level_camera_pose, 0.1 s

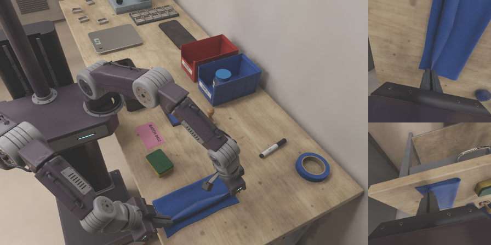R -45 859 372, 59 77 27, -41 0 91, 4. L 168 861 480, 23 97 12, -44 0 90, 3. Camera 893, 1 74 67, 100 -1 0
R489715343559577527459500591004 L542715370523597512456500590003

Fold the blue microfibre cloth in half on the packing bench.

R489715343559577527459500591030 L542716370523597512455500590030
